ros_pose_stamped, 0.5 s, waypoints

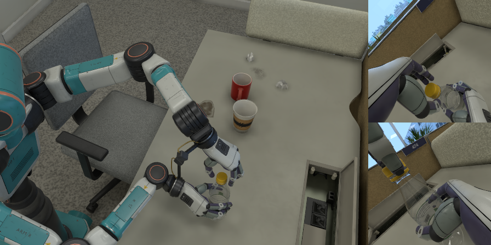R 721 112 100, 76 55 -34, 59 -81 0, 50, tips 15 11 123, 22 75 123, 4 77 122, -12 77 120, -28 76 107. L 705 108 215, 0 1 -100, -100 3 0, 42, tips 15 -19 122, 24 -76 123, 6 -76 123, -9 -32 78, -18 -32 70. Camera 772 -474 1106, -20 63 -75, 95 31 1
right_pose: {position: {x: 0.7211, y: 0.1115, z: 0.0997}, orientation: {x: -0.780, y: -0.253, z: -0.544, w: 0.178}}
right_gripper: {position: 0.0497}
right_thumb: {thumb_x: 0.0149, thumb_y: 0.0110, thumb_z: 0.1228}
right_index: {index_x: 0.0216, index_y: 0.0745, index_z: 0.1232}
right_middle: {middle_x: 0.0042, middle_y: 0.0768, middle_z: 0.1222}
right_ring: {ring_x: -0.0121, ring_y: 0.0773, ring_z: 0.1198}
right_little: {little_x: -0.0278, little_y: 0.0764, little_z: 0.1073}
left_pose: {position: {x: 0.7052, y: 0.1083, z: 0.2155}, orientation: {x: -0.698, y: 0.716, z: 0.003, w: 0.000}}
left_gripper: {position: 0.0425}
left_thumb: {thumb_x: 0.0149, thumb_y: -0.0189, thumb_z: 0.1217}
left_index: {index_x: 0.0241, index_y: -0.0765, index_z: 0.1233}
left_middle: {middle_x: 0.0063, middle_y: -0.0763, middle_z: 0.1231}
left_ring: {ring_x: -0.0086, ring_y: -0.0316, ring_z: 0.0780}
left_little: {little_x: -0.0184, little_y: -0.0321, little_z: 0.0699}

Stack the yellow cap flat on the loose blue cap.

right_pose: {position: {x: 0.7210, y: 0.1116, z: 0.0990}, orientation: {x: -0.780, y: -0.253, z: -0.545, w: 0.177}}
right_gripper: {position: 0.0343}
right_thumb: {thumb_x: 0.0121, thumb_y: 0.0329, thumb_z: 0.1178}
right_index: {index_x: 0.0206, index_y: 0.0568, index_z: 0.1202}
right_middle: {middle_x: 0.0041, middle_y: 0.0755, middle_z: 0.1218}
right_ring: {ring_x: -0.0119, ring_y: 0.0732, ring_z: 0.1187}
right_little: {little_x: -0.0270, little_y: 0.0726, little_z: 0.1076}
left_pose: {position: {x: 0.7065, y: 0.1091, z: 0.2155}, orientation: {x: -0.294, y: 0.956, z: 0.000, w: -0.001}}
left_thumb: {thumb_x: 0.0152, thumb_y: -0.0184, thumb_z: 0.1217}
left_middle: {middle_x: 0.0063, middle_y: -0.0766, middle_z: 0.1230}
left_ring: {ring_x: -0.0086, ring_y: -0.0314, ring_z: 0.0771}
left_little: {little_x: -0.0182, little_y: -0.0322, little_z: 0.0700}
